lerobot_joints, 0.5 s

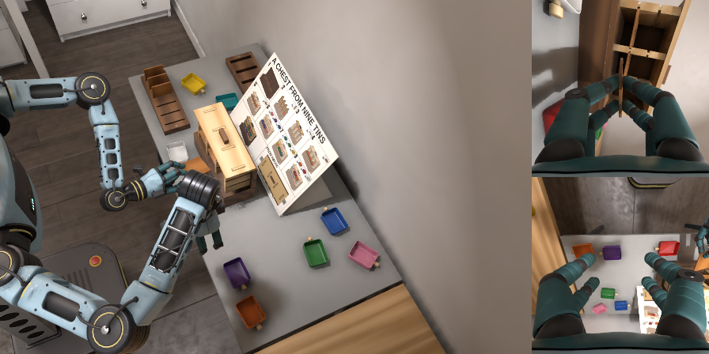R joints 102 56 -79 96 99 -110 -48, 474 -278 290, 0 0 -100, 0 100 0, 60, tips 19 -38 131, 19 38 131, -19 38 131, -19 -38 131. L joints 80 5 -121 102 3 -106 -48, 516 6 111, 97 17 -18, 15 18 97, 0, tips 19 7 130, 19 -6 130, -19 -6 130, -19 7 130. Torso joints 654. Base. Camera 341 -724 1352, 27 43 -86, 91 -41 8
{"right_j1.pos": 101.9, "right_j2.pos": 55.9, "right_j3.pos": -79.0, "right_j4.pos": 95.9, "right_j5.pos": 99.3, "right_j6.pos": -109.9, "right_j7.pos": -47.8, "right_grip.pos": 54, "right_thumb_x.pos": 18.6, "right_thumb_y.pos": -38.3, "right_thumb_z.pos": 131.1, "right_index_x.pos": 18.6, "right_index_y.pos": 37.9, "right_index_z.pos": 130.9, "right_middle_x.pos": -18.6, "right_middle_y.pos": 37.8, "right_middle_z.pos": 130.6, "right_ring_x.pos": -18.6, "right_ring_y.pos": -37.9, "right_ring_z.pos": 130.6, "left_j1.pos": 80.4, "left_j2.pos": 4.6, "left_j3.pos": -120.6, "left_j4.pos": 101.8, "left_j5.pos": 3.4, "left_j6.pos": -105.6, "left_j7.pos": -48.1, "left_grip.pos": 0, "left_thumb_x.pos": 18.6, "left_thumb_y.pos": 7.0, "left_thumb_z.pos": 129.9, "left_index_x.pos": 18.6, "left_index_y.pos": -6.3, "left_index_z.pos": 130.4, "left_middle_x.pos": -18.6, "left_middle_y.pos": -6.3, "left_middle_z.pos": 130.2, "left_ring_x.pos": -18.6, "left_ring_y.pos": 7.2, "left_ring_z.pos": 130.2, "t1.pos": 654.1, "forward.pos": 0.0, "left.pos": 0.0, "turn_left.pos": 0.0}

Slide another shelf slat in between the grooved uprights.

{"right_j1.pos": 101.9, "right_j2.pos": 55.9, "right_j3.pos": -79.0, "right_j4.pos": 95.9, "right_j5.pos": 99.3, "right_j6.pos": -109.9, "right_j7.pos": -47.7, "right_grip.pos": 54, "right_thumb_x.pos": 18.6, "right_thumb_y.pos": -37.8, "right_thumb_z.pos": 130.9, "right_index_x.pos": 18.6, "right_index_y.pos": 37.7, "right_index_z.pos": 130.9, "right_middle_x.pos": -18.6, "right_middle_y.pos": 37.7, "right_middle_z.pos": 130.7, "right_ring_x.pos": -18.6, "right_ring_y.pos": -37.7, "right_ring_z.pos": 130.7, "left_j1.pos": 79.5, "left_j2.pos": -4.3, "left_j3.pos": -128.7, "left_j4.pos": 91.1, "left_j5.pos": -4.5, "left_j6.pos": -101.1, "left_j7.pos": -51.6, "left_grip.pos": 0, "left_thumb_x.pos": 18.6, "left_thumb_y.pos": -15.8, "left_thumb_z.pos": 115.9, "left_index_x.pos": 18.6, "left_index_y.pos": 27.2, "left_index_z.pos": 106.4, "left_middle_x.pos": -18.6, "left_middle_y.pos": 24.9, "left_middle_z.pos": 107.0, "left_ring_x.pos": -18.6, "left_ring_y.pos": -25.4, "left_ring_z.pos": 106.2, "t1.pos": 654.3, "forward.pos": 0.2, "left.pos": 0.0, "turn_left.pos": 0.0}
